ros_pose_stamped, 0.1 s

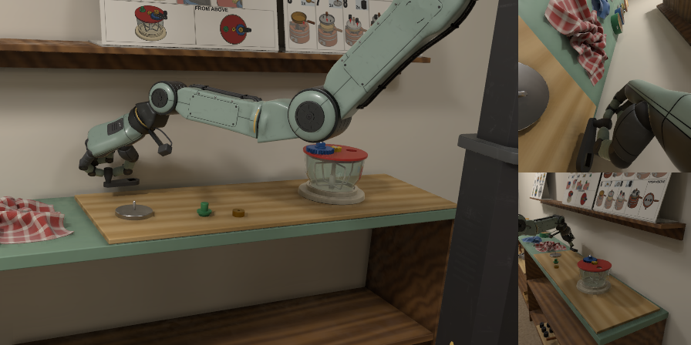R 692 448 885, 56 -12 -82, 20 98 0, 6, tips 23 37 128, 25 72 130, 8 53 77, -13 50 68. Camera -775 794 1303, 86 -43 -25, -43 -90 7
pose: {position: {x: 0.6922, y: 0.4478, z: 0.8855}, orientation: {x: 0.096, y: 0.949, z: -0.031, w: 0.297}}
gripper: {position: 0.0062}
thumb: {thumb_x: 0.0225, thumb_y: 0.0370, thumb_z: 0.1282}
index: {index_x: 0.0247, index_y: 0.0716, index_z: 0.1302}
middle: {middle_x: 0.0083, middle_y: 0.0528, middle_z: 0.0767}
ring: {ring_x: -0.0134, ring_y: 0.0504, ring_z: 0.0678}

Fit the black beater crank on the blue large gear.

pose: {position: {x: 0.6828, y: 0.4020, z: 0.8960}, orientation: {x: 0.110, y: 0.945, z: -0.045, w: 0.305}}
gripper: {position: 0.0000}
thumb: {thumb_x: 0.0233, thumb_y: 0.0437, thumb_z: 0.1253}
index: {index_x: 0.0261, index_y: 0.0627, index_z: 0.1261}
middle: {middle_x: 0.0083, middle_y: 0.0542, middle_z: 0.0759}
ring: {ring_x: -0.0134, ring_y: 0.0519, ring_z: 0.0679}
